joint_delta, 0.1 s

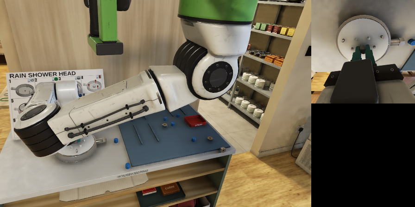R joints -80 67 95 84 -67 -83 -10, 745 266 906, 0 0 -100, 7 -100 0, 17. Torso joints 532. Base. Camera -5 287 1463, 78 -41 -47, -43 -90 7

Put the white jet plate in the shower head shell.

R498499500502502503499517 B500500500
